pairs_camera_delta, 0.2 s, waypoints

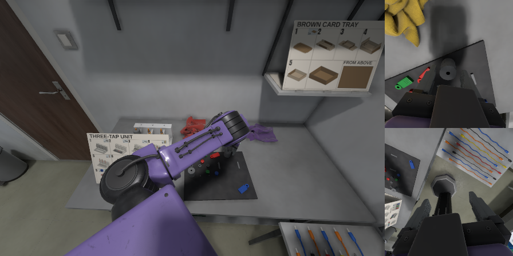R 371 208 203, 0 70 71, 60 57 -56, 94. L 230 142 874, 0 70 71, 84 38 -38, 60. Base. Head 53 45. Camera 783, 0 -70 -71

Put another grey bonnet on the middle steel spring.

R: position x=+0 y=+0 z=+0 | L: position x=+0 y=+14 z=+15 rotation rx=+0.0 ry=+0.1 rz=-0.1 | base forward=+0 left=+0 turn_left=+0.0
